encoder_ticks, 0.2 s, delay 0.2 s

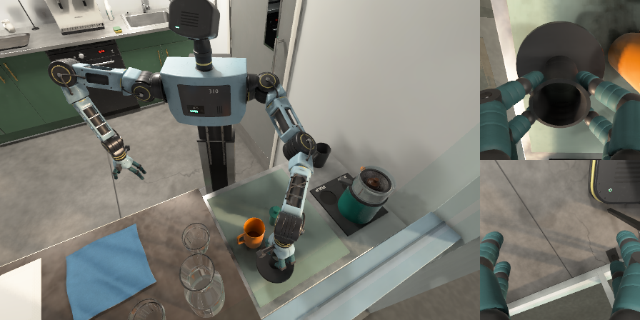R joints 2 108 -72 129 -135 27 144, 169 -419 24, 0 0 -100, 0 100 0, 112, tips 19 -66 131, 19 66 131, -19 66 131, -19 -66 131. L joints 64 29 -59 55 61 -90 47, 601 271 136, 1 0 -100, -89 -46 -1, 31, tips 19 23 130, 19 -24 131, -19 -24 131, -19 24 131. Torso joints 830. Base. Camera 894 133 965, -66 0 -75, -1 100 1
2067,3277,1234,3517,517,2358,3687,112,19,-66,131,19,66,131,-19,66,131,-19,-66,131,2774,2382,1381,2677,2744,1021,2580,31,19,23,130,19,-24,131,-19,-24,131,-19,24,131,830,0,0,2048

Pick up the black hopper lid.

2067,3277,1235,3516,517,2359,3687,112,19,-66,131,19,66,131,-19,66,131,-19,-66,131,2785,2580,1425,2894,2831,908,2592,16,18,-8,115,19,21,102,-19,21,101,-19,-21,102,830,0,0,2048
